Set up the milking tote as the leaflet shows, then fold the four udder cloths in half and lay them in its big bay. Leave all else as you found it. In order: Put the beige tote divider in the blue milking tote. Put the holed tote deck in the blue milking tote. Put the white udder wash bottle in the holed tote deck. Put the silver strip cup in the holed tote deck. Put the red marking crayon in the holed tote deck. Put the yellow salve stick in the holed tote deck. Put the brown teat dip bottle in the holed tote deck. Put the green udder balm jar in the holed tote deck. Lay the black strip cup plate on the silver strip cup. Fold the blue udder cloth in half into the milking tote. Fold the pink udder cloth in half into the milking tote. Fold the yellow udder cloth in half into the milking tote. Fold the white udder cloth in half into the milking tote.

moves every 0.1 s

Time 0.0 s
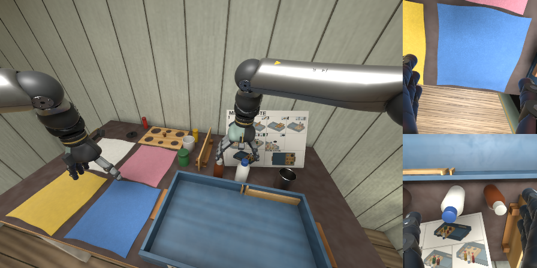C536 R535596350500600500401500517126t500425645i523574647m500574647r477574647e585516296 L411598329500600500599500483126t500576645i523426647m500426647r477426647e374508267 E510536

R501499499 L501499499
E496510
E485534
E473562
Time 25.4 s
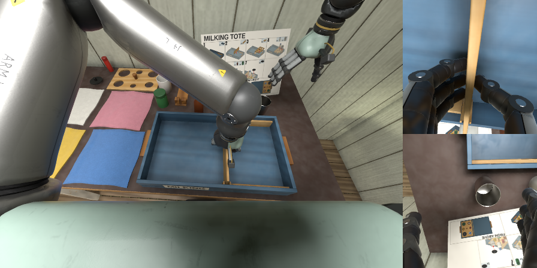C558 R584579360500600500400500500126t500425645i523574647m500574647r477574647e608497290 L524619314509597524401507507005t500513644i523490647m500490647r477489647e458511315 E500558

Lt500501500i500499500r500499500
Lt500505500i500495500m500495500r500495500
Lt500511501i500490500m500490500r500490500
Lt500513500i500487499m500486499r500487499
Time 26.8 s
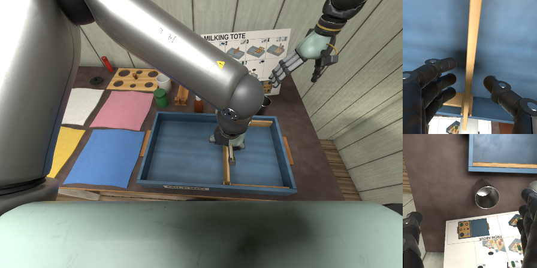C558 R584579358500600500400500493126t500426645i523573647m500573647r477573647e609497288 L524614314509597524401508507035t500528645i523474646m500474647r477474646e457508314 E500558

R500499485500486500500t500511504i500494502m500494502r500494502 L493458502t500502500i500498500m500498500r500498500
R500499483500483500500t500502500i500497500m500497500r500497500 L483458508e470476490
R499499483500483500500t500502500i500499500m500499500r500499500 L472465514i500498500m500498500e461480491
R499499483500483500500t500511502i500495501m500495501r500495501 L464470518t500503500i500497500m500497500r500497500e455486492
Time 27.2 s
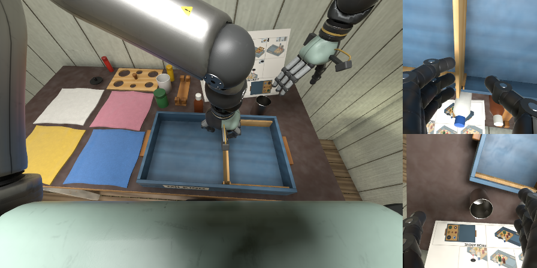C558 R584579351500600500405500469122t500430646i523569647m500569647r477569647e612496284 L516597319509597524401508507039t500529645i523473646m500472647r477472647e444499311 E500558

R499499483500483500500t500499498i500500499m500500499r500500499 L460475520t500502500m500498500r500498500e453491492
R500499484500483500500t500500498i500497499m500497499r500497499 L460479521t500504500i500496500m500496500r500496500e455494491
R500499484500483500500t500498498i500498499m500498499r500498499 L461480522t500502500i500498500m500498500r500498500
R500499483500483500500t500501498i500497499m500497499r500497499 L461484522499500501500t500504500i500496500m500496500r500496500
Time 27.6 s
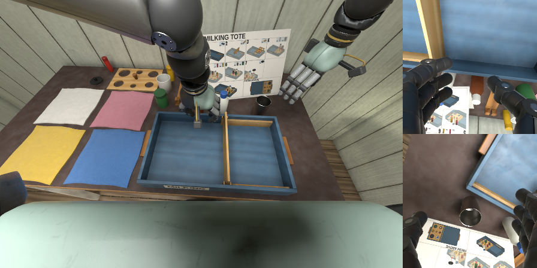C558 R584579345500600500416500446115t500433646i523565647m500565647r477565647e617496279 L499588329509597524401508507045t500532645i523469646m500469647r477469647e424496306 E500558

R499499483500483500500t500503500i500496500m500496500r500496500e505497489 L459489523498500501500t500502500i500498500m500499500r500498500
R499498483500483500500t500503500i500496500m500496500r500496500 L458495526496500502500t500503500i500497500m500497500r500497500
R499498483500484500500t500503500i500495500m500495500r500495500 L459499528496500502500
R501499484500484500500t500503500i500495500m500495500r500495500 L461500529496499502500t500503500i500498500m500497500r500498500e480507495
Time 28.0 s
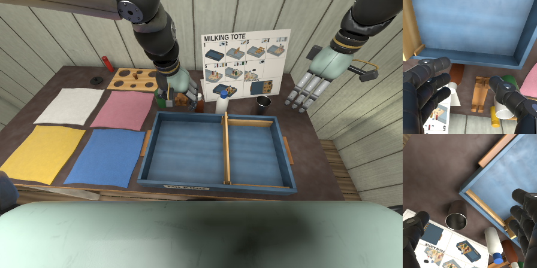C558 R584579338500600501432500426107t500436645i523560647m500560647r477560647e620495273 L482586341507598518400506507050t500535645i523467646m500467647r477466646e410499303 E500558

R501499483500483500500t500503500i500495500m500495500r500495500 L460500529495499502500e483505495
R501498483500483500500t500503500i500496500m500496500r500496500 L459500528496500502500t500502500i500498500m500498500r500498500e486505496
R500498483500483500500t500503500i500496500m500496500r500496500 L458501528496500502500t500502500e489506498
R500499483500483500500t500503500i500496500m500496500r500496500 L459502529496500502500i500498500r500498500e494506500
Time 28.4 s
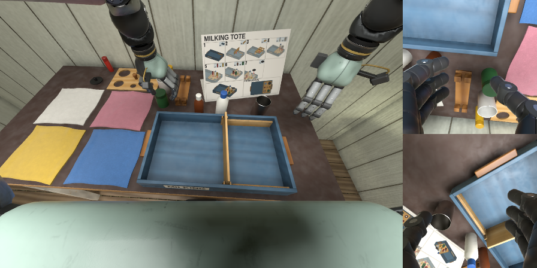C558 R585579331499600501454501411098t500440646i523555647m500555647r477555647e624496268 L464587354505599511400504506054t500536645i523465646m500465647r477465646e402501301 E500558

R500499484500483499500t500504499i500496500m500496500r500496500 L460501529496500502500t500502500m500499500e499505503
R500499484500484499500t500504499i500496500m500496500r500496500 L460500529496500502500i500498500m500498500r500498500e503504505
R500499483499484500500t500504500i500496500m500496500r500496500 L460500529496499502500t500502500e507503506
R500500483499483500500t500504500i500496500m500496500r500496500 L459501529496499502500m500498500e512503509
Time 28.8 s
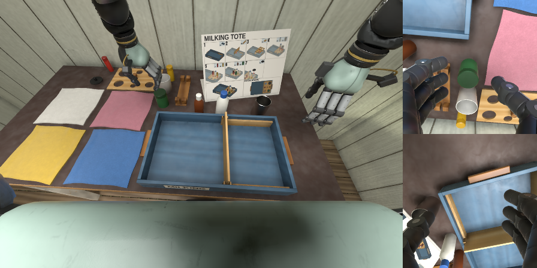C558 R585578324500600500478500403090t500444645i523551647m500551647r477551647e626497263 L446587367502600504400502505057t500538645i523463646m500463647r477463646e403502302 E500558

R500500484500484500500t500504500 L461501528496500502500t500502500i500498500r500499500
R500499488500488500500t500504500i500498500m500498500r500498500e507507496 L471501522497500502500r500499500
R500499491500492500500t500504500e505506499 L481500514
R500500495500496500500t500502500i500498500m500498500r500498500 L490500507500500501500
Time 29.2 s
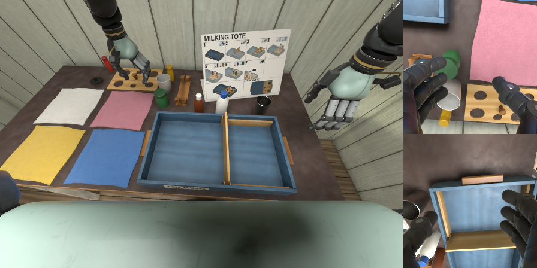C558 R585579319500600501494501400084t500448645i523549647m500549647r477549647e629500260 L435588376500600500400501505059t500539645i523462646m500463647r477463646e407504306 E500558

R500499498t500511500i500493500m500493500r500493500
Rt500502500i500499500m500499500r500499500
Rt500501500i500501500m500501500r500501500
hold
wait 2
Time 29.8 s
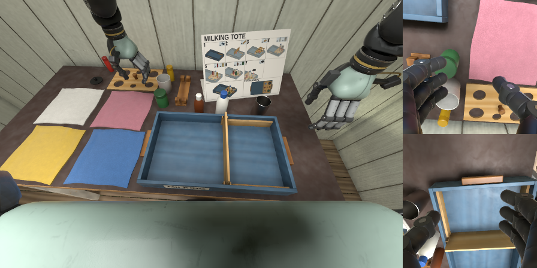C558 R585579319500600501494501400079t500451645i523548647m500548647r477548647e629500260 L435588376500600500400500506059t500539645i523462646m500463647r477463646e408504306 E500558

hold
hold
B503502500
B510508500
B520516500
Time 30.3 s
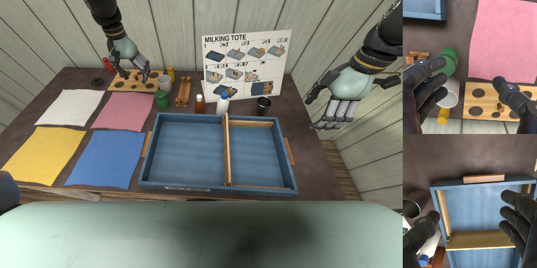C558 R585579320499600501494501400079t500451645i523548647m500548647r477548647e629500260 L435588376500600501400500506059t500539645i523462646m500463647r477463646e408504307 E500558

B531524500
L496503502 B540530500
B545535500
B548538500
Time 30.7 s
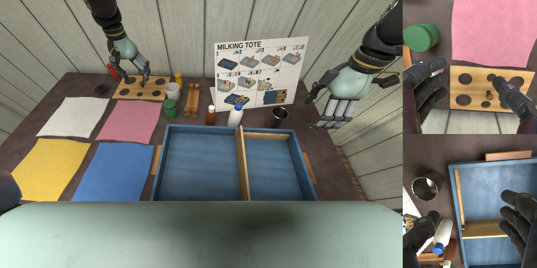C558 R585579320500600500494500400079t500451645i523548647m500548647r477548647e631500258 L435589376500600500400500506059t500539645i523462646m500463647r477463646e410504304 E500558

B548538500
B547537500
R500499497 B543533500
B535526500
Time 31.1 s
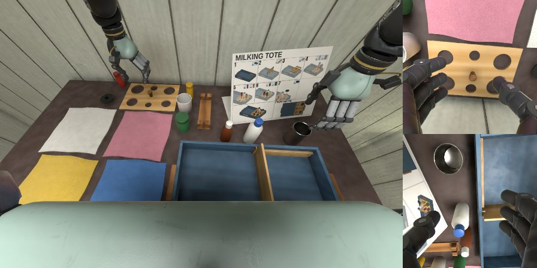C558 R585579319500600500494500400079t500451645i523548647m500548647r477548647e632500257 L435589375500600500400500506059t500539645i523462646m500463647r477463646e410504303 E500558

B527520500
B515512500
hold
hold
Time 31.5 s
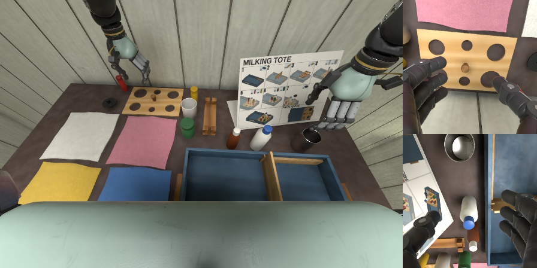C558 R585579319500600501494501400079t500451645i523548647m500548647r477548647e630500258 L435588375500600500400500506059t500539645i523462646m500463647r477463646e408504305 E500558

hold
hold
hold
hold
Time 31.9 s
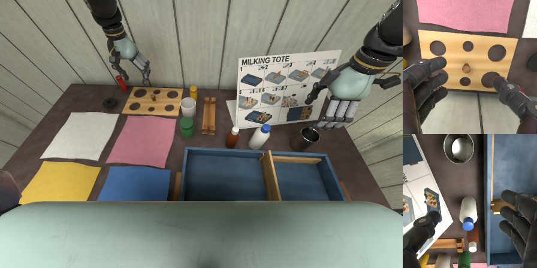C558 R585579319500600501494500400079t500451645i523548647m500548647r477548647e629500259 L435589376500600500400500506059t500539645i523462646m500463647r477463646e408504306 E500558

hold
hold
hold
L500499499
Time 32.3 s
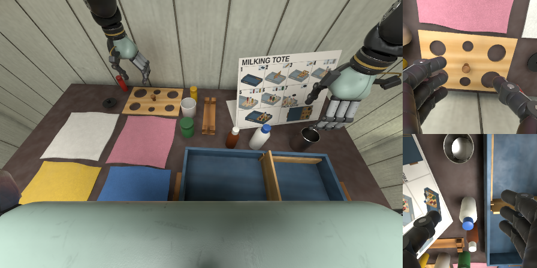C558 R585579319500600501494501400079t500451645i523548647m500548647r477548647e629500260 L435588376500600500400500506059t500539645i523462646m500463647r477463646e408504306 E500558

L499501500500501500500i500500501
L499503501500504500500
L500506502500508500500i500501500
L501510505500512500500t500499500m500501500
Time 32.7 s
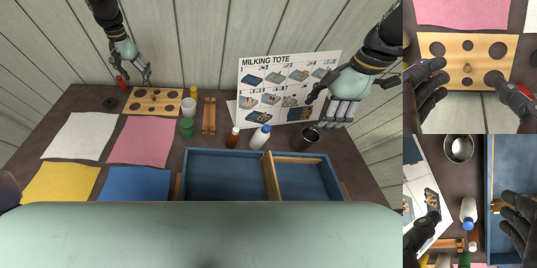C558 R585579319500600501494501400079t500451645i523548647m500548647r477548647e629500260 L435590377500600500401500514059t500539645i523462647m500463647r477463646e409505307 E500558

L501513507500516500500i500502500r500501500
L501514508500518500500t500496500m500502500r500502500
L501513508501517500500t500500501m500501500r500500501
L501514508501518500500t500498500i500501500m500501500r500501500
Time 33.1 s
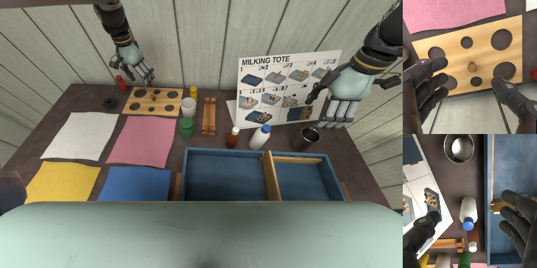C558 R585579319500600501494501400079t500451645i523548647m500548647r477548647e629500259 L436597381500600500408500539056t500538645i523463647m500464647r477463647e412507310 E500558

L501514508500518500500t500493500i500504500m500504500r500504500
L501514507500518500500t500499500i500502500m500501500r500502500e508514510
L501514507500517500500t500496500i500503500m500503500r500503500e506517510
L501514508501517500500t500501500i500500499m500501500r500501500e507514509
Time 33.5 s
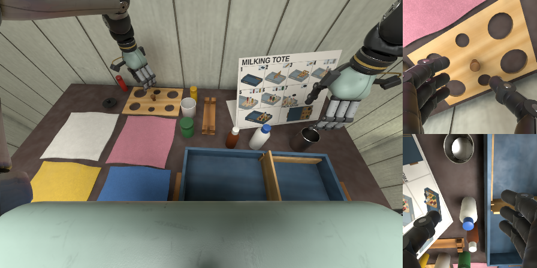C558 R585579319500600501494501400079t500451645i523548647m500548647r477548647e629500260 L437603385500600500422500562051t500535645i523466647m500466647r477466647e415512313 E500558

L501513508501518500500i500501500e509512508
L500513506500518500500t500501500e509512508
L501513506500518500500r500501500e509513508
L502515506500516500500e508516508
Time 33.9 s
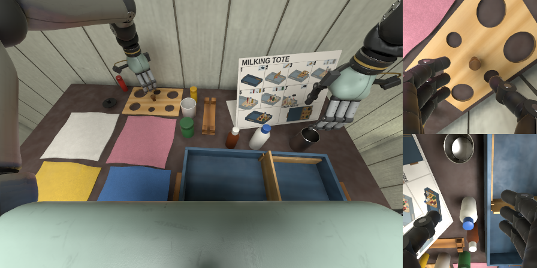C558 R585579319500600501494501400079t500451645i523548647m500548647r477548647e629500260 L437609388500600500441500581051t500535645i523467647m500466647r477466647e418517316 E500558

L502518506501513500500e508519509
L501524506501507500500
L501527505
L500522504e507522508
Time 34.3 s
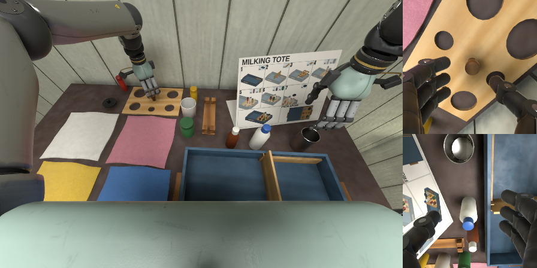C558 R585579319500600501494501400079t500451645i523548647m500548647r477548647e629500259 L438620391500600500449500586051t500535645i523467647m500466647r477467647e420525319 E500558

L499514502e505518506
L499506500
hold
hold
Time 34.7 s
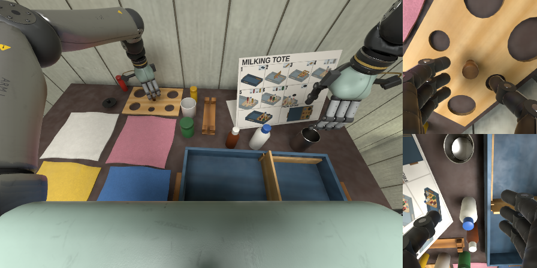C558 R585579319500600501494501400079t500451645i523548647m500548647r477548647e629500259 L438622391500600500449500586051t500535645i523467647m500466647r477467647e421529320 E500558

L499499498500500500500
L499500499
L499503499t500499500i500501500m500501500
L499506499t500498500i500502500m500503500r500502500
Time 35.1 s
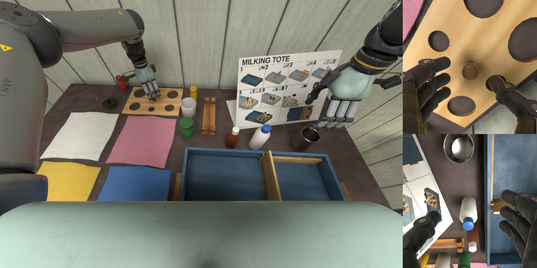C558 R585579319500600501494501400079t500451645i523548647m500548647r477548647e629500259 L438623392500600500449500586050t500535645i523467647m500467647r477467647e421529321 E500558

L498511499t500496500m500502500
L498515499t500499500i500501500m500501500r500501500
L499517499t500497500i500503500m500502500r500502500
L499516499t500493498i500505499m500505499r500505499
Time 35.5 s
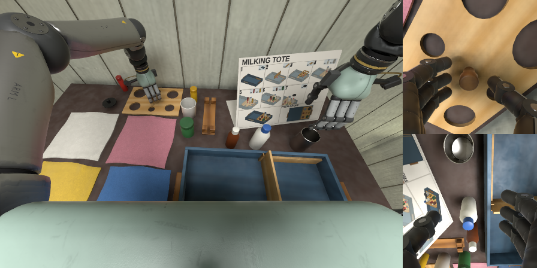C558 R585579319500600501494501400079t500451645i523548647m500548647r477548647e629500259 L438630392500600500449500586046t500532645i523469647m500469647r477469647e421533321 E500558

L499513499t500499500i500501500m500501500r500501500
L498507500t500498500i500501500m500501500r500501500
L498503499t500501501
hold
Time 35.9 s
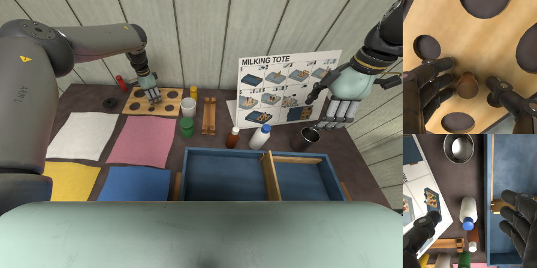C558 R585579319500600501494501400079t500451645i523548647m500548647r477548647e629500259 L437633392500600500449500586042t500530645i523471647m500471646r477470647e421536322 E500558

L499501498499500500500r500501500
Lm500501500
hold
Lt500498500i500502500m500502500r500502500
Lt500495500i500505500m500505500r500505500
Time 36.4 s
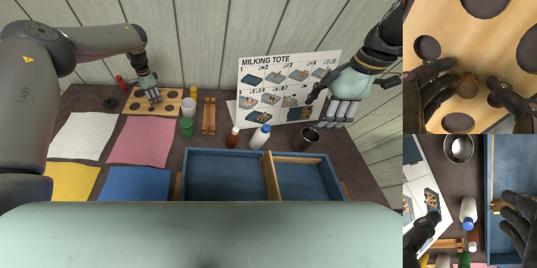C558 R585579319500600501494501400079t500451645i523548647m500548647r477548647e629500260 L437633392500600500449500586040t500530645i523472647m500472646r477471646e422536322 E500558

hold
Lt500495500i500505500m500505500r500505500
Lt500495500i500505500m500505500r500505500
Lt500495500i500505500m500505500r500505500
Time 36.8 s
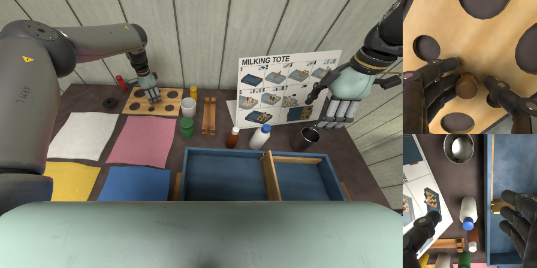C558 R585579319500600501494501400079t500451645i523548647m500548647r477548647e629500260 L437633392500600500449500586031t500526645i523478647m500478646r477477646e422536322 E500558

Lt500495500i500505500m500505500r500505500
Lt500495500i500505500m500505500r500505500
L500500498t500494500i500505500m500505500r500505500
L500499498i500505500m500499500r500505500
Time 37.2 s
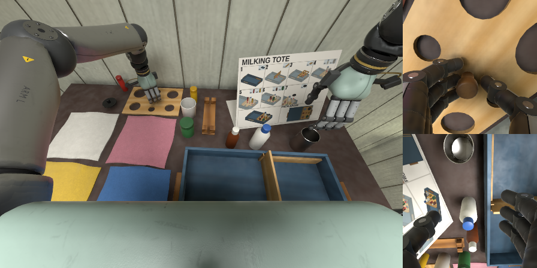C558 R585579319500600501494501400079t500451645i523548647m500548647r477548647e629500260 L437633392500600500449500586023t500522645i523483647m500481647r477483646e422536322 E500558

Lt500494500i500505500m500499500r500505500
L499498498t500494500i500505500r500505500
Lt500494500i500505500r500505500
Lt500494500i500505500r500505500
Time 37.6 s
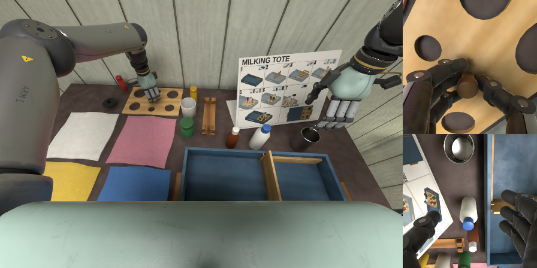C558 R585579319500600501494501400079t500451645i523548647m500548647r477548647e629500259 L437632392500600499449500586018t500516645i523489647m500480647r477489647e422535322 E500558

Lt500494500i500505500r500505500
Lt500500499i500505500r500505500
Li500505500r500505500
Lt500490496i500503498m500506498r500503498
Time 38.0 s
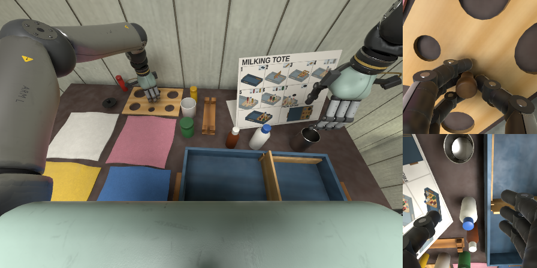C558 R585579319500600501494501400079t500451645i523548647m500548647r477548647e629500259 L437632392500600499449501586017t500515645i523495647m500480647r477494647e422535322 E500558

Lt500478490i500508495m500512496r500508495
Lt500469483i500513493m500517494r500513493
L500498499t500472483i500511494m500520493r500511494
L500496499t500476485m500524491
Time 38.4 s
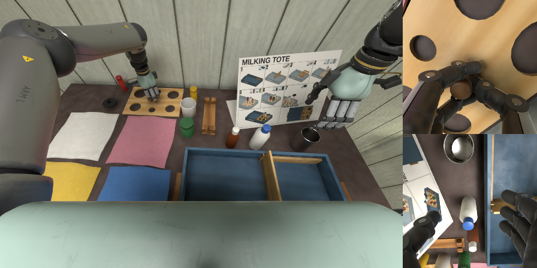C558 R585579319500600501494501400079t500451645i523548647m500548647r477548647e629500259 L437632392500600499449501586011t500506642i523506640m500476647r477506640e423535322 E500558

L500492498501500500500t500478487m500527491r500503499
L500488498t500479487i500501500
L499484498m500528490
L499479498t500481488i500501500m500530489
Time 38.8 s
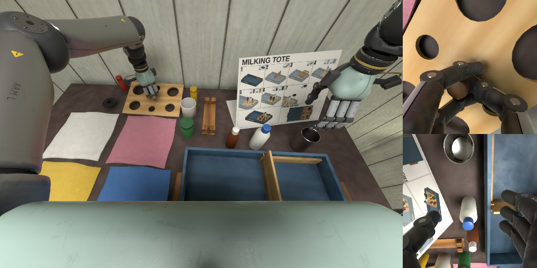C558 R585579319500600501494501400079t500451645i523548647m500548647r477548647e629500259 L437627392500600499449501586010t500503642i523508639m500475648r477507640e421533321 E500558

L499472496
L499460494
L499451491
L502448487
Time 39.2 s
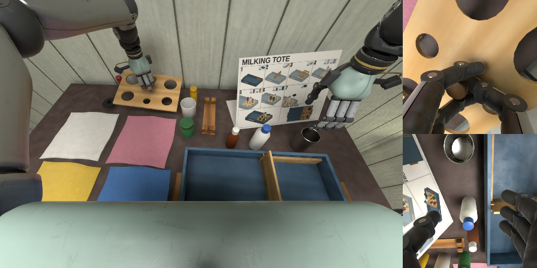C558 R585579319500600501494501400079t500451645i523548647m500548647r477548647e629500259 L437609389500600500449500586010t500503641i523508639m500475648r477507640e419523318 E500558

L507452483500502500500
L513463479500506500500t500483490m500532487r500501500e497472488
L518472475499511500500e497474488
L524482471499515500500e496480489
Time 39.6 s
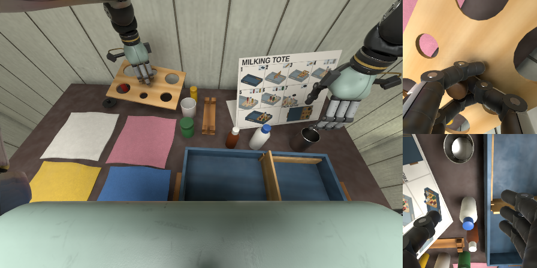C558 R585579319500600501494501400079t500451645i523548647m500548647r477548647e629500259 L444595380500600500459500591010t500503641i523508639m500475648r477508640e415510312 E500558

L528489469499516500500
L529493468500517500500
L529494469500517500500
L529494469499516500500
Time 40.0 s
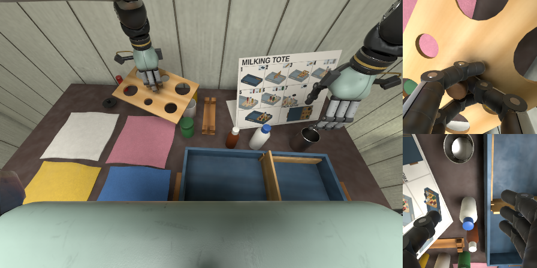C558 R585579319500600501494501400079t500451645i523548647m500548647r477548647e629500260 L457592366499600500484499599010t500503641i523508639m500475648r477508640e412505308 E500558

L529494469499516499500
L530494469499516499500
L532494468500516500500t500484491i500501500m500533486
L533494469500517500500
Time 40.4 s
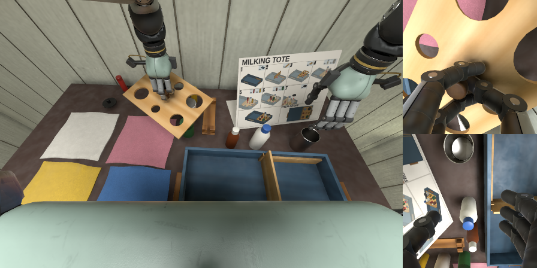C558 R585579319500600501494501400079t500451645i523548647m500548647r477548647e629500260 L470590353499600501508499600010t500503642i523509639m500475648r477508640e414501307 E500558

L533495471499517500500e515491500
L533497472499517500500e517492500
L533498473500517500500e518494501
L534497474500517499500e520495502
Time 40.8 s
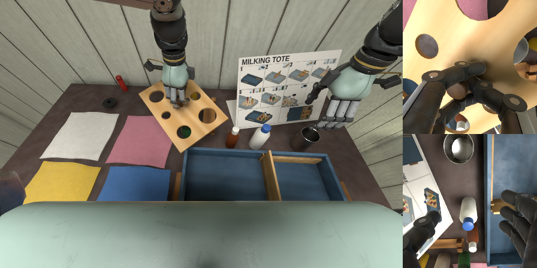C558 R585579319500600501494501400079t500451645i523548647m500548647r477548647e629500260 L485589341499600501534500594010t500503642i523509639m500475648r477508640e420497307 E500558

L535496473500517499500e522494502
L534498474500517500500
L535499474499518500500
L535500475499517500500
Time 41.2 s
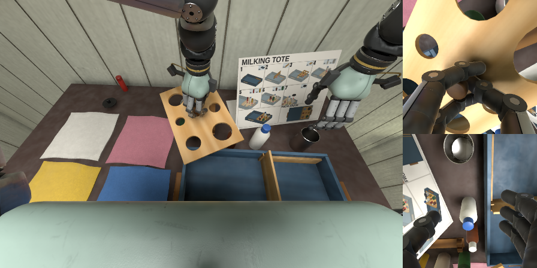C558 R585579319500600501494501400079t500451645i523548647m500548647r477548647e629500260 L501588331499600500557500582010t500503642i523509639m500475648r477508640e431495308 E500558

L535500475500517500500t500484492m500534485r500501500
L534498475500517500500
L533497474500517499500
L532498474500517499500
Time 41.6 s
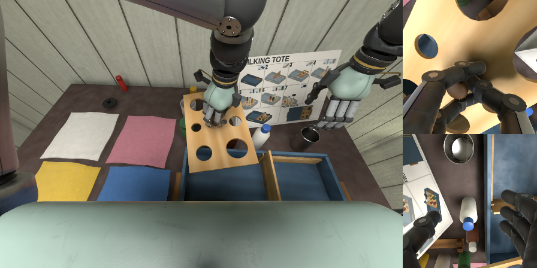C558 R585579319500600501494501400079t500451645i523548647m500548647r477548647e629500260 L515588320499600501576500565010t500503643i523509639m500475648r477509640e443494307 E500558

L530499476500516500500e529496495
L523499482500512500500e524496495
L514499489500507500500e514498497
L505499494e506500499
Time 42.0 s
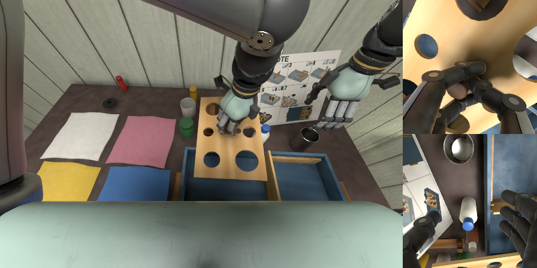C558 R585579320500600501494501400079t500451645i523548647m500548647r477548647e629500260 L525589313499600501586500552010t500503643i523509639m500475648r477509640e453493305 E500558

L500499498499501499500e501501500
Li500501500m500535484
hold
hold
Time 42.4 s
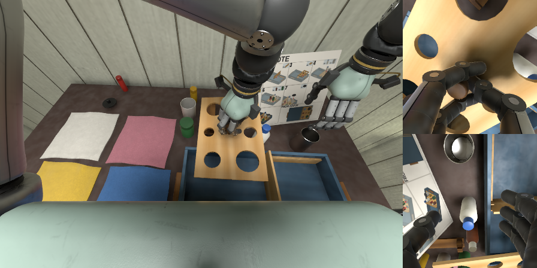C558 R585579320500600501494501400079t500451645i523548647m500548647r477548647e629500260 L525588313500600500586500551010t500503643i523510639m500475648r477509640e453492305 E500558

hold
B498497500
B493490500
B486480500
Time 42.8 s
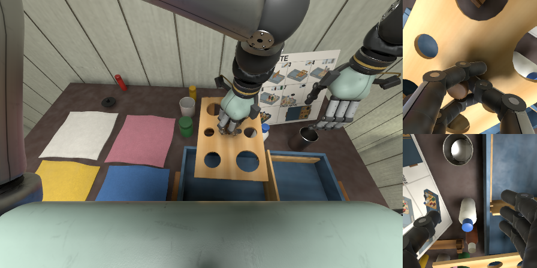C558 R586579319500600500494500400079t500451645i523548647m500548647r477548647e629500260 L525589313500600500586500552010t500503643i523510639m500475648r477509640e454492305 E500558

L502498496 B479470500
L503498496501500501500 B473462500
L503498497t500485492m500536484r500501500 B469456500
B466452499
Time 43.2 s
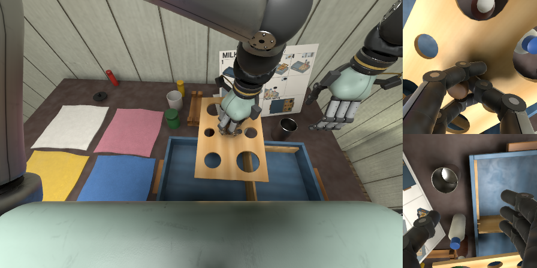C558 R585579319499600501494501400079t500451645i523548647m500548647r477548647e627500262 L525588313499600501586500552010t500504643i523510639m500475648r477509640e451492307 E500558

B463448499
B462446500
B463448500
B464449499
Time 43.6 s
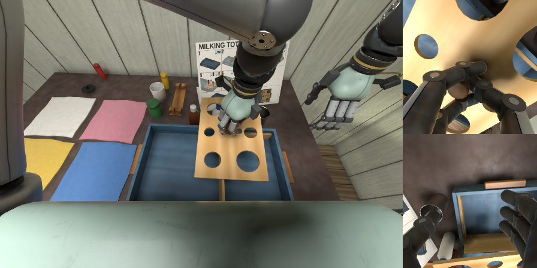C558 R585579320499600501494501400079t500451645i523548647m500548647r477548647e626500262 L525588313499600501586500552010t500504643i523510639m500476648r477510640e450492307 E500558

B467453500
Lt500484492i500501500m500536483 B470458500
B475465500
B481472500
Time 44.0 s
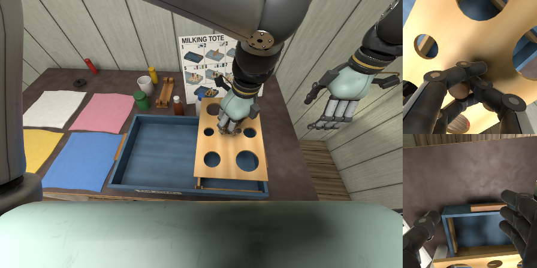C558 R584579320499600501494501400079t500451645i523548647m500548647r477548647e626500262 L524588313499600501586500552010t500505644i523511639m500476648r477510640e451492307 E500558

B488482500
B494492500
hold
hold
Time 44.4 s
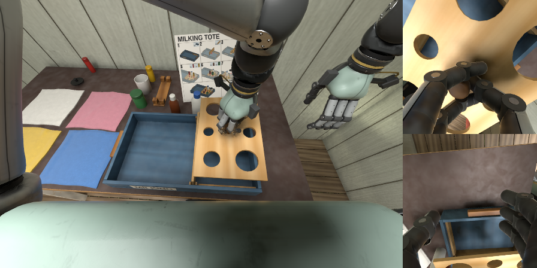C558 R584579320500600501494501400079t500451645i523548647m500548647r477548647e628499261 L524588313499600501586500552010t500505644i523511639m500476648r477510640e453492305 E500558

hold
hold
hold
hold
